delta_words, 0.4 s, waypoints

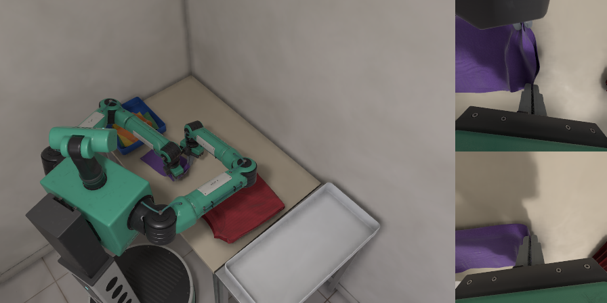R -189 1505 1104, -16 97 -19, 83 2 -55, 3. L -255 1506 1013, -2 100 2, 60 3 -80, 2. Base. Camera 1543, 0 79 61, 100 0 0

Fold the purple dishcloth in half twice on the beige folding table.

R left 4 up 8 away 3 cw 1 tipright 1 open 2 L left 3 up 7 away 3 tipnear 1 ccw 2 tipright 1 close 2 B500501501
